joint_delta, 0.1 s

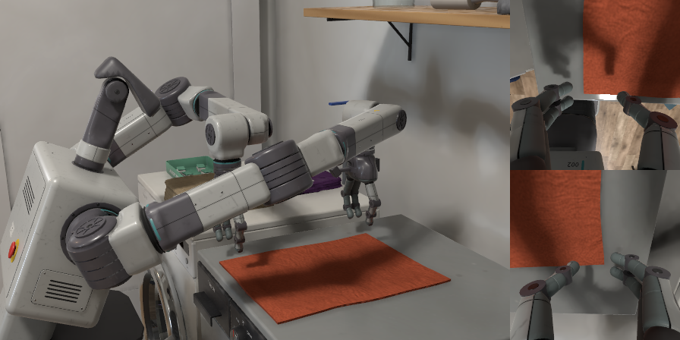R joints 136 13 -112 45 -65 95 117, 771 -109 61, 0 -4 -100, -2 100 -4, 45, tips 0 -32 146, 12 30 146, -12 30 146. L joints 143 7 -95 95 -61 84 -3, 438 -116 61, 0 -4 -100, 3 -100 4, 64, tips 0 41 146, 12 -40 146, -12 -40 147. Torso joints 64. Camera -7 -1327 578, 37 89 -27, 92 -39 -2

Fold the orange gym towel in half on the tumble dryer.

R488510498518494482508501t500500500i500500500m500500500 L485497489507488488500487t500495500i500504500m500505500
